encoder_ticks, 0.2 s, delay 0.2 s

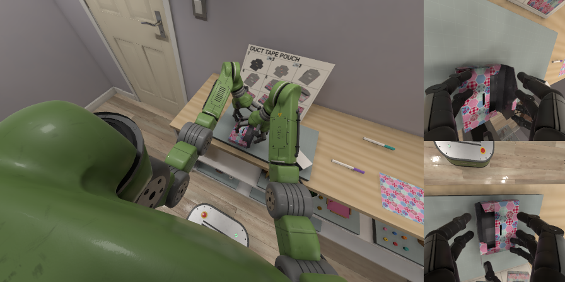R joints -26 7 67 46 133 149 59, 505 73 97, -1 25 -97, -4 97 25, 80, tips 19 -48 147, 18 48 146, -18 48 147, -18 -48 146. L joints 4 15 60 34 162 136 -131, 605 103 82, 4 -51 -86, 5 -86 51, 80, tips 19 48 147, 18 -48 147, -18 -48 146, -18 48 147. Torso joints 593. Base. Camera 91 34 645, 46 26 -85, 49 -87 0
1752,2127,2808,2574,3561,3748,2716,80,19,-48,147,18,48,146,-18,48,147,-18,-48,146,2092,2223,2730,2437,3888,3590,560,80,19,48,147,18,-48,147,-18,-48,146,-18,48,147,593,0,0,2048

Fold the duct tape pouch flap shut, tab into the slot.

1729,2174,2735,2603,3615,3714,2779,80,19,-48,147,18,48,146,-18,48,146,-18,-48,146,2095,2217,2721,2439,3911,3572,566,82,19,47,147,18,-50,147,-18,-64,146,-18,48,147,592,0,0,2048
